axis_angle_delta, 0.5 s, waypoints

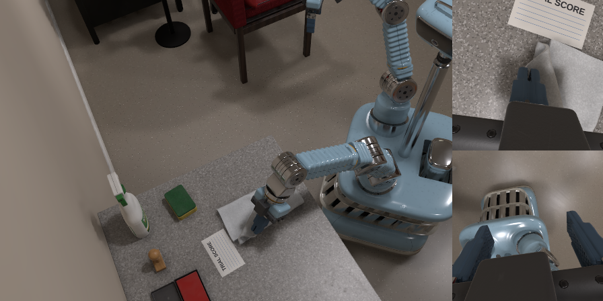R 424 -202 961, 0 0 -100, 0 -100 0, 94. L 371 670 967, 27 46 -85, 85 -53 -2, 2. Camera 166 1154 2188, 26 -48 -84, -94 -34 -10

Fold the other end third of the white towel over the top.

right position: 0.0 -0.1 0.0; rotation: 0.91 0.19 -0.36 0.1
left position: 1.2 -0.4 1.0; rotation: 0.85 0.46 -0.27 5.5; gripper: 0.1
